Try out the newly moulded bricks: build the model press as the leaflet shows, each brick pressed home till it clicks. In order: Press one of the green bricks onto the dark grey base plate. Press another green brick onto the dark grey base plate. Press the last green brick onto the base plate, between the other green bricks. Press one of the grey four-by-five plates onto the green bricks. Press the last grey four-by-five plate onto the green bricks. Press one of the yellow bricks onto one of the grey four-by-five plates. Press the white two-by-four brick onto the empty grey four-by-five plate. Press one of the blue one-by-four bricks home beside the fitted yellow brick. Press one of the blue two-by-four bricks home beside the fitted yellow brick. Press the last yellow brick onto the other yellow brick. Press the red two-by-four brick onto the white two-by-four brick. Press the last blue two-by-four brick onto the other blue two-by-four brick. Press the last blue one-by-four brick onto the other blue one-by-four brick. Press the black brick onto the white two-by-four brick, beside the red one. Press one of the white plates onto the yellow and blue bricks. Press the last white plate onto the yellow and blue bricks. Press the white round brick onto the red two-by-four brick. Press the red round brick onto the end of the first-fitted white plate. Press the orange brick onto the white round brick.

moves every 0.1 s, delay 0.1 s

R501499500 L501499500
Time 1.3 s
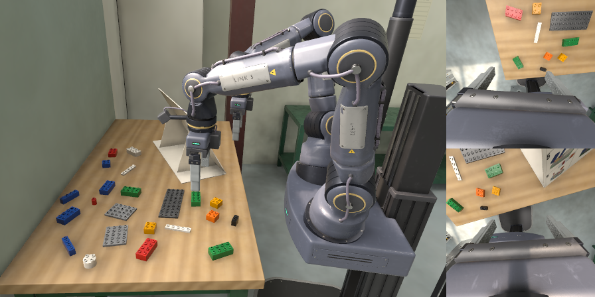C526 R515603494501600500514500599110e579517530 L489601418500600500514500599110e556519386

R502498507500499501500
R504497519500497504500
R506495532500495506500
R507493543500493508500
R506493547500492509500
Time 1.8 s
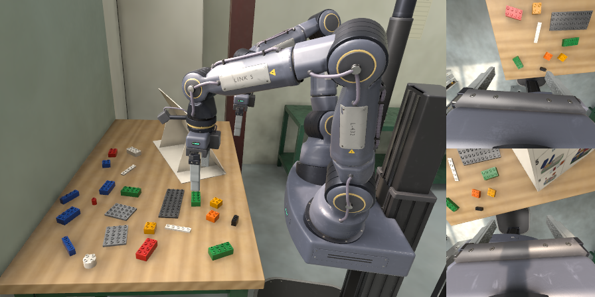C526 R516601504495600499508501600110e586517533 L489601418500600500514500599110e556519386

R505495547500492510500
R503496544501492510500
R503496542501492510500
R503498540501492510500
R503499540500492510500
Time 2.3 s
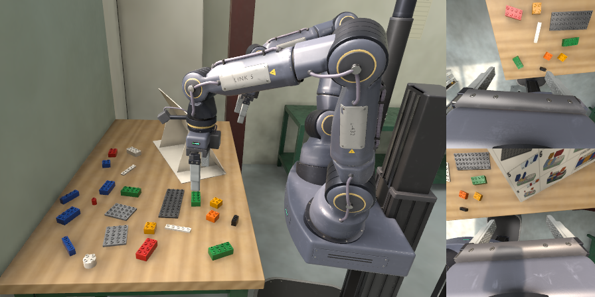C526 R517599527478597497493501600110e604518537 L489601418500600500514500599110e556519386

R502499538500492510500
R500499537499492510500
R496500535499492510500
R490503535498491510500
R482505534497491510500
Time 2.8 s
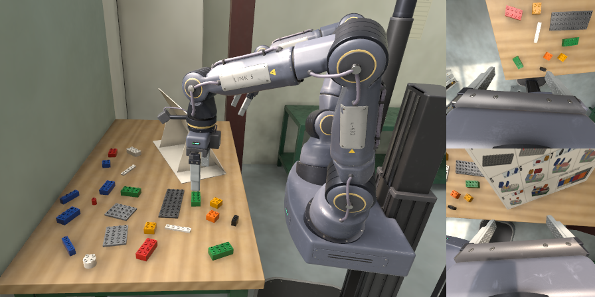C526 R516599547461592490478501598110e611519536 L489601418500600500514500599110e556519386

R475507535497491511500
R470509535498492511500
R465511535498492511500
R464512530498492510500
R464513526498492510500
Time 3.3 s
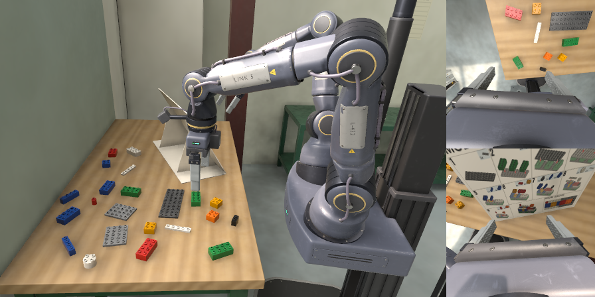C526 R499605566447582477462502592110e584518538 L488601418500600500514500599110e556519386

R470510520498493508500
R477507515499495506500
R487503508499497504500
R495501503
R499499499500500501500
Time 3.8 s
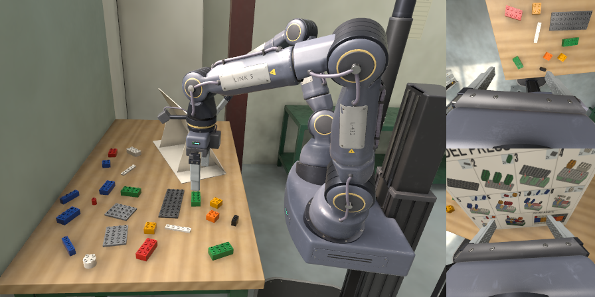C526 R488609573442576470455500589110e570524543 L489601418500600500514500599110e556519386

hold
R501499499
R495500503500500502500
R486501510498500504500
R473501519497500506500
